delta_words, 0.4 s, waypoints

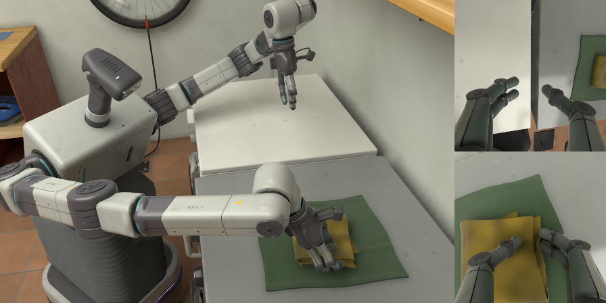R 192 678 579, 55 84 1, -12 8 -99, 28, tips 0 -23 145, 12 22 147, -12 22 147. L 153 528 1011, 13 98 -16, 7 -17 -98, 36, tips 0 27 145, 12 -26 147, -12 -26 147. Camera 1559, -3 57 82, 100 5 0

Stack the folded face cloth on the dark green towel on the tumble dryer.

R away 6 close 14t500507500i500492500m500492500 L right 0 tipaway 0 close 1t500500500i500500500m500500500
